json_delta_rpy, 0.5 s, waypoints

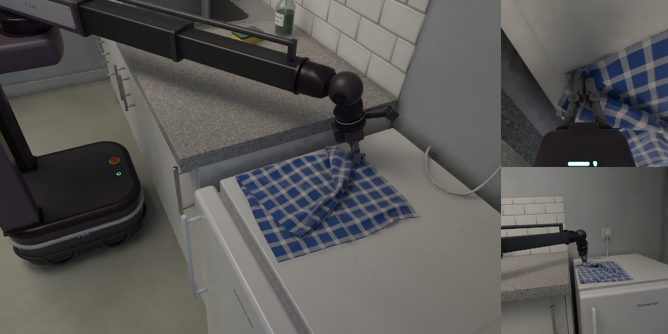R 713 -909 867, 30 -11 -95, -35 -94 0, 2. Camera 152 -1450 1473, 34 67 -66, 90 -43 3

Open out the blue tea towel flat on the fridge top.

{"arm": {"position": {"x": -18.0, "y": -41.4, "z": 57.7}, "rotation": {"roll": -12.9, "pitch": -28.1, "yaw": -6.9}, "grip": 0.08}}
